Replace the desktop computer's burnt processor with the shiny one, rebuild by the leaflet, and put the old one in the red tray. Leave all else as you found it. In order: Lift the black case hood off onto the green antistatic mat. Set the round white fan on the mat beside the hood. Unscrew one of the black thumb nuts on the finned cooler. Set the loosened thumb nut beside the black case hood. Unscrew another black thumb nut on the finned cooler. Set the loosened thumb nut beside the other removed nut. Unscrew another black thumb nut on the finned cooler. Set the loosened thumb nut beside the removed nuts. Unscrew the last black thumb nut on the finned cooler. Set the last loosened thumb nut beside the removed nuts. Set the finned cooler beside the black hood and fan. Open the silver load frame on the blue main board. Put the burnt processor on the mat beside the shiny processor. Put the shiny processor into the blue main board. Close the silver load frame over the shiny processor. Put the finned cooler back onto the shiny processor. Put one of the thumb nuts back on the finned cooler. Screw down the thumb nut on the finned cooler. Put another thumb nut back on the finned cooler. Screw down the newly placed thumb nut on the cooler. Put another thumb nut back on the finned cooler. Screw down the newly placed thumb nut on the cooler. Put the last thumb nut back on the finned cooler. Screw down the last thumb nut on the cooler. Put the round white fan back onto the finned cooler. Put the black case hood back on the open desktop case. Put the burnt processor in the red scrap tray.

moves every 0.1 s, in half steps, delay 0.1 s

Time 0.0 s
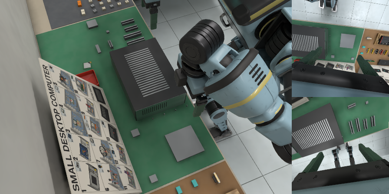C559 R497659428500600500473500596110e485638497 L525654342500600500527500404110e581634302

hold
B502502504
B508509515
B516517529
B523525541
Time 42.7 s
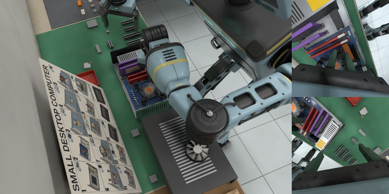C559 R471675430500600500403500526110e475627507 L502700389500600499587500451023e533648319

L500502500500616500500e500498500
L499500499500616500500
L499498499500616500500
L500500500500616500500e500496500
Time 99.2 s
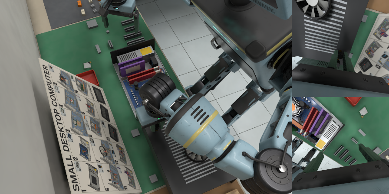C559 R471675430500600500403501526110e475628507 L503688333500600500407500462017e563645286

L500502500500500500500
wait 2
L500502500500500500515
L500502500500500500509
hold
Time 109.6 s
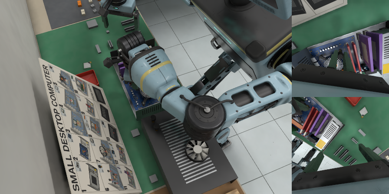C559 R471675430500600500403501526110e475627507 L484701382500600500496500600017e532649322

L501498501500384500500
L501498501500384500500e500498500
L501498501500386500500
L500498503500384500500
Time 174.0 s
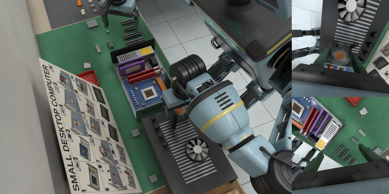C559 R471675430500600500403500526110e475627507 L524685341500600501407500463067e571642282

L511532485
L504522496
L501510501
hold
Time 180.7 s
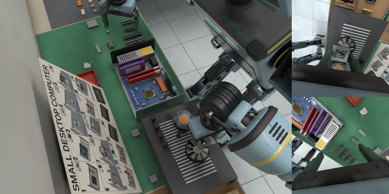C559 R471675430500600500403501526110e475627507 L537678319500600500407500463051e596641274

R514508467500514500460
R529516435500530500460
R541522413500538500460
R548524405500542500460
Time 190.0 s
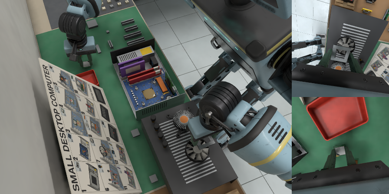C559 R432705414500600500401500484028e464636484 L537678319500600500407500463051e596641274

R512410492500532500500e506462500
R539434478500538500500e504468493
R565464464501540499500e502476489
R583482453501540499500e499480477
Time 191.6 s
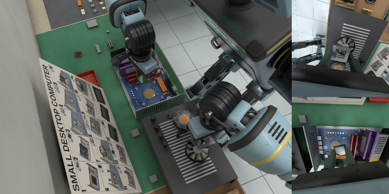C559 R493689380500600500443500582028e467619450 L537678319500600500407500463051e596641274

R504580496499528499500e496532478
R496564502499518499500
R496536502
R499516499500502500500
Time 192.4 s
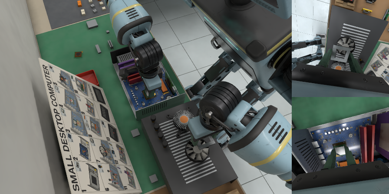C559 R497705377500600500462500592028e467625444 L537678319500600500407500463051e596641274

R497508500
R500508500
R500506500
R500506500
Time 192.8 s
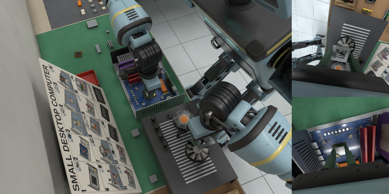C559 R497706377501600500462500592028e466626443 L537678319500600500407500463051e596641274

R500506500
R497504500
hold
R499502499
R500502497
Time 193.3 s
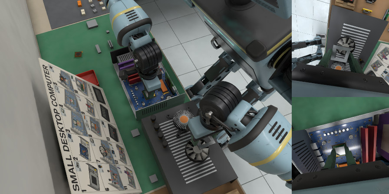C559 R497707377500600500462500592028e466627443 L537678319500600500407500463051e596641274

R501502499
R503500500
R501500501
R500500503
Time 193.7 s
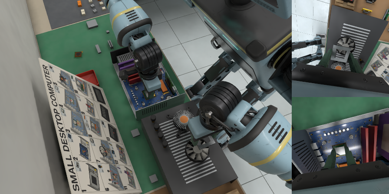C559 R497707377500600500462500592028e466627443 L537678319500600500407500463051e596641274

hold
R500500500
hold
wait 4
R500500500500500500515
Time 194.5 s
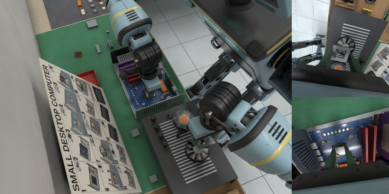C559 R497707377500600500462500592028e466627443 L537678319500600500407500463051e596641274

hold
hold
hold
R500486500500498500500
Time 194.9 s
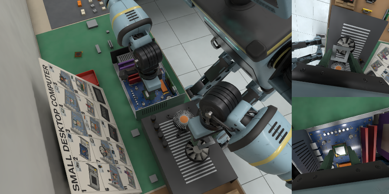C559 R497707377500600500462500592043e466627443 L537678319500600500407500463051e596641274

R499460499500494500500
R497436503500486500500e505464518
R496418507500476500500e507456525
R487418523500468500500e504462541
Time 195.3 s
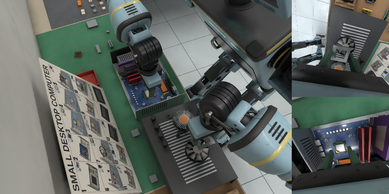C559 R496699377500600500457500590043e467623445 L537678319500600500407500463051e596641274

R474432549500462500500
R463452571500460500500 L489502515
R458468583500462500500 L474504541
R456476587500464500500e498508601 L457508563
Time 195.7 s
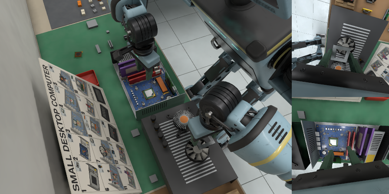C559 R490684389500600499432501573043e466618465 L535678321500600500407500463051e592641274

R458482589501466501500e504510600 L449510575
R461484588503466500500e509514597 L445512579
R461482588503464500500e515516600 L443512584
R459482587500464500500e522520595 L442512582
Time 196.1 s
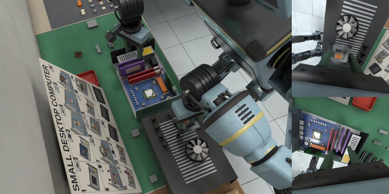C559 R482680408500600500415501553043e468621486 L524681337500600500407500463051e571640282

R458482589500466500500e528524595 L442510579
R462486581501470501500e528524582 L443510578
R469488567501474501500e526520564 L443510578
R480492546501480499500 L442512579
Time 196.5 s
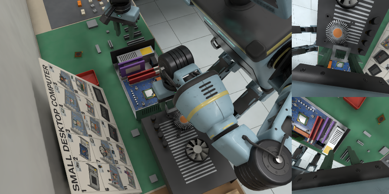C559 R473676426500600499405500532043e474626505 L512683355500600500407500463051e553640294

L443512581
R497500503 L447522579
L455538570
R500500500 L467558554e466524547
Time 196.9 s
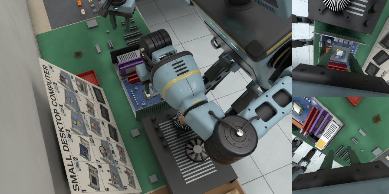C559 R471675430501600500403501525043e475627507 L500687372501600500407500463051e539642309

L483576531e483534525
L493574510e495538509
L499556501e501532499
L501534499e503518497
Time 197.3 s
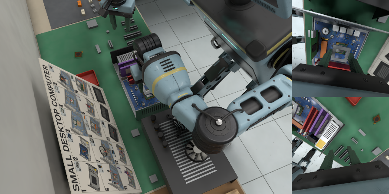C559 R471675430501600500403501526043e475627507 L497701378500600500407500463051e537649312

hold
L500502500
hold
hold
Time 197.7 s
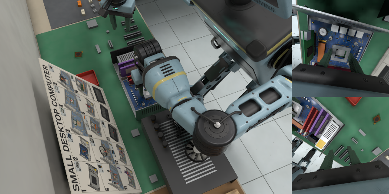C559 R471675430501600500403501526043e475627507 L497705378500600500407500463051e537650312

L501502499
L500506497
L500508497
L501508499
L501508499
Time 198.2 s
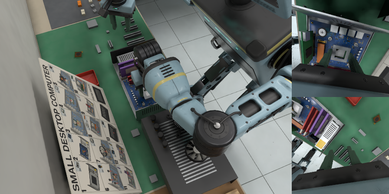C559 R471675430501600500403501526043e475627507 L497706377500600500407500463051e538651312

L500510500
L499510501
L499508501
hold
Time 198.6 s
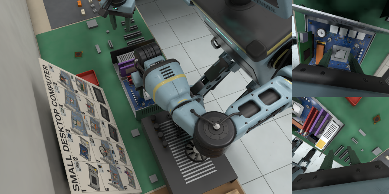C559 R471675430501600500403501526043e475627507 L497708377500600500407500463051e538652312

L500504500
hold
hold
L500500500
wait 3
L500500500500500500514
L500500500500500500509
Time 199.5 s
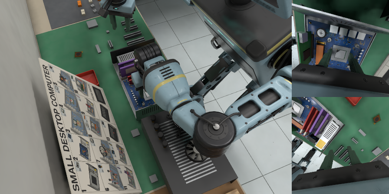C559 R471675430501600500403501526043e475627507 L497708377500600500407500463051e538652312

hold
hold
hold
hold
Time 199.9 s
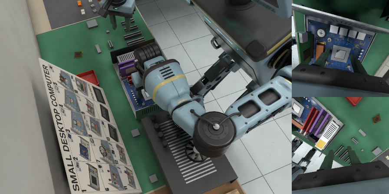C559 R471675430501600500403501526043e475627507 L497708377500600500407500463063e538652312

hold
hold
L500492500
L499470501
L499446499
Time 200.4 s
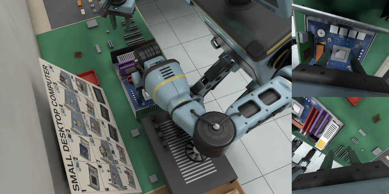C559 R471675430501600500403501526043e475627507 L497706377500600500407500463060e538651312

L503424494
L510418482
L529426462
L544444443e542468444
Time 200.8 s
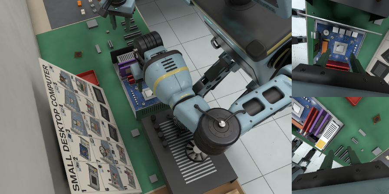C559 R471675430501600500403501526043e475627507 L498693376500600500407500463060e538645310

L553462429e556480432
L556476423500500500500e562486434
L557482425
L556484426
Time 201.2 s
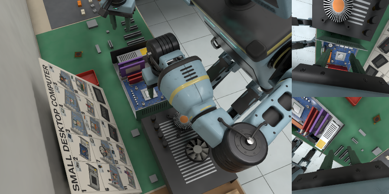C559 R471675430501600500403501526043e475627507 L510683360499600500407499463060e553639294

L560484425
L556484426
L546488437
L532492456
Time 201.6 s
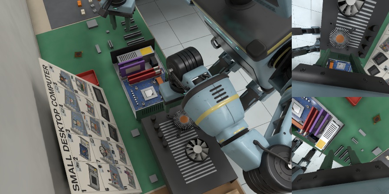C559 R471675430501600500403501526043e475627507 L522680344499600500407499463060e569640283

L514496478
L503500494
hold
hold
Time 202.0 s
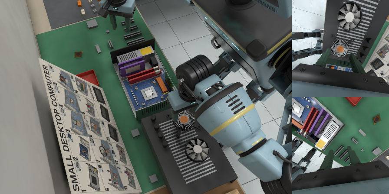C559 R471675430501600500403501526043e475627507 L525679340500600500407500463060e572640281

L500514500500500500521
L501528501
L503534500
L503534500
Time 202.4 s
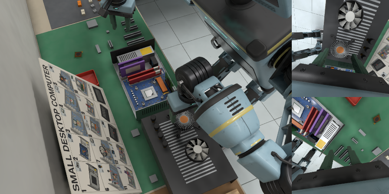C559 R471675430501600500403501526043e475627507 L525683340500600500407500463081e573643281

L500534500e506510497
L500532500
L499520499
hold
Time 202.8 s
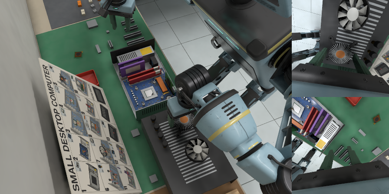C559 R471675430501600500403501526043e475626507 L525690340500600500407500463081e573645280

L500500500
hold
L500500500500500500480
hold
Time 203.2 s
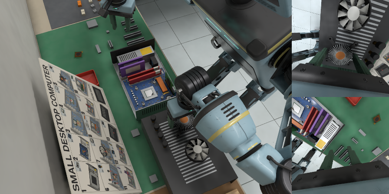C559 R471675430501600500403501526043e475626507 L525690340500600500407500463079e573645280

hold
hold
L499496501
L493480507500500500492
L484462518
